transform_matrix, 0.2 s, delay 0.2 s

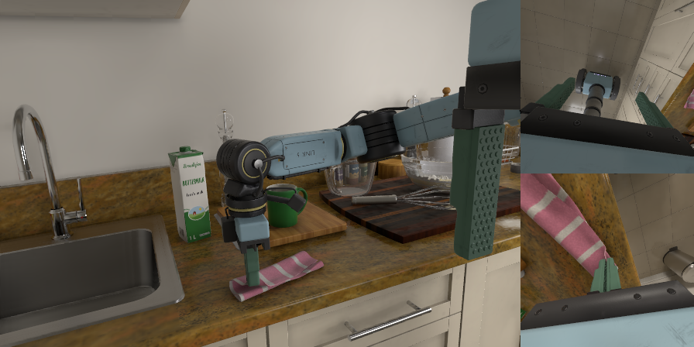R 486 -459 37, 0 0 -100, 16 99 0, 2. L 470 -18 258, 0 0 -100, 0 -100 0, 110. Camera 645 46 343, -34 -91 -22, -93 36 -6
right matrix: -0.988 0.155 -0.005 0.486 0.155 0.988 0.004 -0.459 0.005 0.003 -1.000 0.037; gripper: 0.002
left matrix: 1.000 0.000 0.000 0.470 0.000 -1.000 0.000 -0.018 0.000 0.000 -1.000 0.258; gripper: 0.110

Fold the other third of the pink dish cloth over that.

right matrix: -0.970 0.245 0.000 0.500 0.245 0.970 0.000 -0.465 0.000 0.000 -1.000 0.027; gripper: 0.000
